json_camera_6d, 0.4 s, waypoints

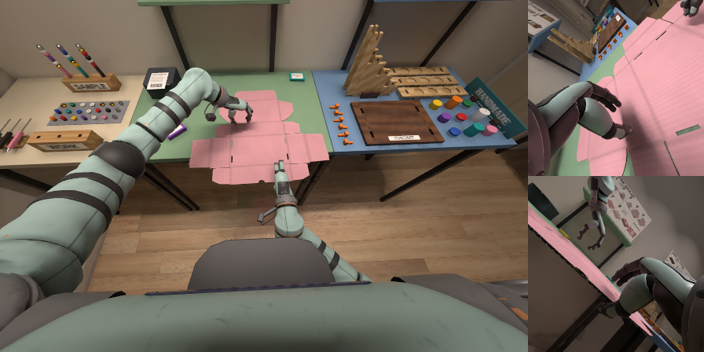R 47 -11 607, -3 -35 94, -3 -94 -35, 45, tips 12 10 104, 18 68 105, 3 68 105. L -85 -207 662, 1 39 92, -94 32 -12, 36, tips 13 -15 105, 18 -63 106, 3 -64 105. Base. Camera 546, 1 -45 -89
{"right": {"position": [0.047, -0.011, 0.607], "rotation": [-0.999, 0.036, -0.021, -0.026, -0.936, -0.350], "gripper": 0.045, "thumb": [0.012, 0.010, 0.104], "index": [0.018, 0.068, 0.105], "middle": [0.003, 0.068, 0.105]}, "left": {"position": [-0.085, -0.207, 0.662], "rotation": [0.343, 0.863, -0.371, -0.939, 0.320, -0.124], "gripper": 0.036, "thumb": [0.013, -0.015, 0.105], "index": [0.018, -0.063, 0.106], "middle": [0.003, -0.064, 0.105]}, "base": [0.000, 0.000, 0.000]}

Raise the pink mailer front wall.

{"right": {"position": [0.047, -0.011, 0.607], "rotation": [-0.999, 0.036, -0.021, -0.026, -0.937, -0.348], "gripper": 0.044, "thumb": [0.013, 0.010, 0.104], "index": [0.018, 0.068, 0.105], "middle": [0.003, 0.067, 0.105]}, "left": {"position": [-0.071, -0.196, 0.695], "rotation": [0.235, 0.885, -0.402, -0.972, 0.211, -0.102], "gripper": 0.036, "thumb": [0.012, -0.015, 0.104], "index": [0.018, -0.063, 0.105], "middle": [0.003, -0.064, 0.105]}, "base": [0.000, 0.000, 0.000]}
